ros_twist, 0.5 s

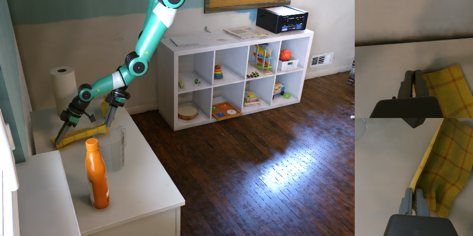R 291 198 516, 37 40 -84, 74 -67 0, 5. L 491 307 517, 56 18 -81, 30 -95 0, 4. Base. Camera 146 1588 1343, -11 -86 -50, -99 12 0

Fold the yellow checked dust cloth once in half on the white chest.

right_twist: {linear: {x: -0.010, y: 0.020, z: -0.027}, angular: {x: -0.08, y: 0.08, z: 0.00}}
right_gripper: {position: 0.000}
left_twist: {linear: {x: -0.011, y: 0.020, z: -0.027}, angular: {x: -0.01, y: 0.06, z: 0.00}}
left_gripper: {position: 0.004}
cmd_vel: {linear: {x: 0.000, y: 0.000}, angular: {z: 0.000}}
